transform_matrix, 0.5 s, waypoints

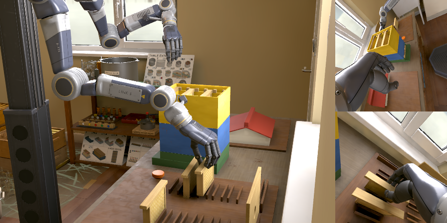R 562 -267 116, 7 5 -100, 97 -24 5, 15, tips 15 30 125, 21 61 126, 4 61 126, -13 60 122, -28 57 109. L 402 314 349, 0 -1 -100, -23 97 -1, 33, tips 15 -23 125, 21 -71 125, 4 -71 125, -12 -71 121, -27 -73 109. Base. Camera 557 -1384 605, -9 95 -28, 100 9 -2
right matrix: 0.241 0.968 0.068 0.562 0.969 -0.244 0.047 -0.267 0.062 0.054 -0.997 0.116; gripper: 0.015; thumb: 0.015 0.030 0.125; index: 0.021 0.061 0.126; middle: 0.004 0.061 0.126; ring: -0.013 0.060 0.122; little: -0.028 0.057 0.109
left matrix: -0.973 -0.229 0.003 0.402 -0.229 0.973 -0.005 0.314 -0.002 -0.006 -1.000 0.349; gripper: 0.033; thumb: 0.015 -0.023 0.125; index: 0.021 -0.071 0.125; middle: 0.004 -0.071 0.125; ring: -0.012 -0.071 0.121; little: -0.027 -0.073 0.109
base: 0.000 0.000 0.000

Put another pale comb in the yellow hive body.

right matrix: 0.242 0.968 0.067 0.561 0.968 -0.245 0.047 -0.267 0.061 0.053 -0.997 0.181; gripper: 0.001; thumb: 0.016 0.046 0.119; index: 0.021 0.053 0.123; middle: 0.004 0.057 0.124; ring: -0.013 0.056 0.121; little: -0.028 0.058 0.109
left matrix: -0.975 -0.220 0.005 0.401 -0.220 0.975 0.002 0.315 -0.005 0.001 -1.000 0.349
